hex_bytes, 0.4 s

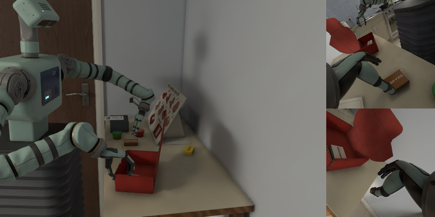R -125 472 814, 20 98 -1, 92 -19 35, 40, tips 12 13 104, 18 66 105, 3 65 105. L -138 522 1363, -34 94 -3, -9 0 100, 79, tips 12 6 105, 18 -85 106, 4 -85 106. Base. Camera 610, 1 28 96, 100 -3 0

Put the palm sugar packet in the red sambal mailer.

7FC7FE80180080080081380080080080080080080080080080187DA6781D8047A5069800800800800800800800800800800800800
